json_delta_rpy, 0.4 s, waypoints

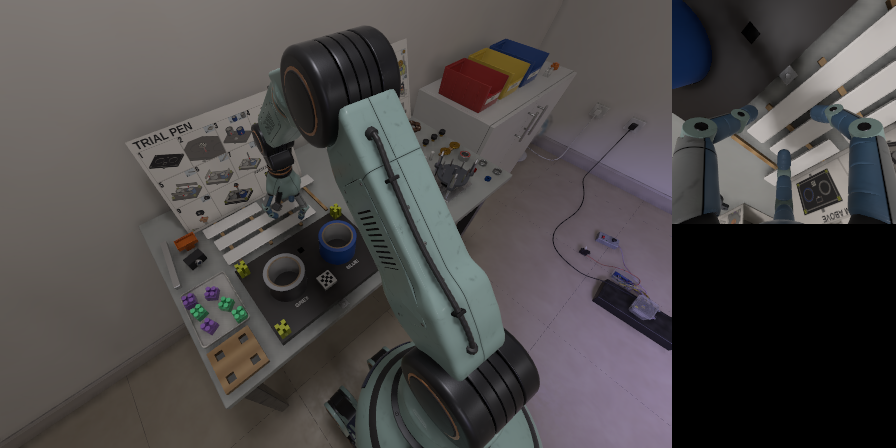R 524 -60 82, -1 -1 -100, 95 31 -1, 68, tips 0 -42 147, 36 21 146, -36 21 146. Base. Camera 31 163 710, 46 -38 -80, -63 -78 0

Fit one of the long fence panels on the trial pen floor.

{"arm": {"position": {"x": 14.0, "y": 26.8, "z": -7.0}, "rotation": {"roll": 0.1, "pitch": -0.1, "yaw": -15.0}, "thumb": {"thumb_x": 0.0, "thumb_y": -0.1, "thumb_z": 0.0}, "index": {"index_x": 0.1, "index_y": 0.1, "index_z": -0.1}, "middle": {"middle_x": -0.4, "middle_y": 0.5, "middle_z": -0.1}}, "base": {"forward": 0.1, "left": -0.1, "turn_left": 0.0}}
